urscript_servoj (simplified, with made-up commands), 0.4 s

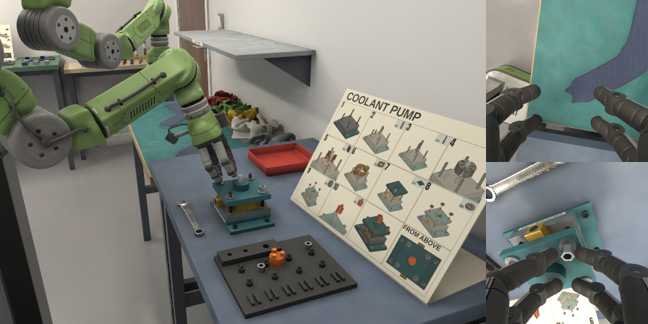R joints -34 -15 30 96 127 116 89, 449 -28 98, 36 -6 -93, 14 99 -1, 16, tips 19 -16 146, 18 16 146, -18 12 145, -18 -13 145. L joints 59 -11 66 58 120 148 -96, 295 560 170, 0 0 -100, 92 39 0, 55, tips 19 35 146, 18 -36 146, -18 -35 147, -18 35 146. Torso joints 846. Base. Camera 369 -899 481, 13 92 -38, 99 -14 -1
right: servoj([-0.5854, -0.2635, 0.5245, 1.6736, 2.2095, 2.0284, 1.5556])
right: rq_move(222)
right: set_thumb([0.019, -0.016, 0.146])
right: set_index([0.018, 0.016, 0.146])
right: set_middle([-0.018, 0.012, 0.145])
right: set_ring([-0.018, -0.013, 0.145])
left: servoj([1.0357, -0.1965, 1.1449, 1.0159, 2.0974, 2.5762, -1.6831])
left: rq_move(144)
left: set_thumb([0.019, 0.035, 0.146])
left: set_index([0.018, -0.036, 0.146])
left: set_middle([-0.018, -0.035, 0.147])
left: set_ring([-0.018, 0.035, 0.146])
set_torso([0.846])
set_base([0.000, 0.000, 0.0000])

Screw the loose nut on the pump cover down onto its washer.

right: servoj([-0.3698, -0.3231, 0.5602, 1.6922, 2.6714, 1.9172, 0.5853])
right: rq_move(218)
right: set_thumb([0.019, -0.017, 0.147])
right: set_index([0.018, 0.017, 0.146])
right: set_middle([-0.018, 0.017, 0.146])
right: set_ring([-0.018, -0.017, 0.147])
left: servoj([1.0352, -0.1935, 1.1418, 1.0152, 2.0986, 2.5742, -1.6811])
set_base([0.000, 0.000, -0.0001])
